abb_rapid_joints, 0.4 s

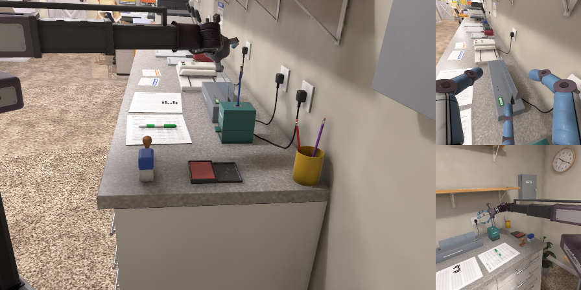R joints -56 147 147 68 -61 35, 356 822 1184, -40 85 -33, 88 27 -38, 87, tips 0 -57 147, 42 24 147, -43 25 147. Torso joints 786. Camera 1087 -228 1409, -51 75 -41, 81 59 6
MoveAbsJ [-56.5,147.3,147.3,67.7,-60.8,35.3], vmax, fine, tool0;
g_MoveTo 87.3;
Set_thumb [0.0,-57.1,146.6];
Set_index [41.9,23.9,146.8];
Set_middle [-42.9,24.8,146.6];
Set_torso [785.9];

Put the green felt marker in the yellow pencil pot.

MoveAbsJ [-62.5,99.8,99.8,37.4,-56.0,66.0], vmax, fine, tool0;
g_MoveTo 54.4;
Set_thumb [0.0,-41.4,146.6];
Set_index [25.1,14.4,146.8];
Set_middle [-26.9,15.3,146.6];
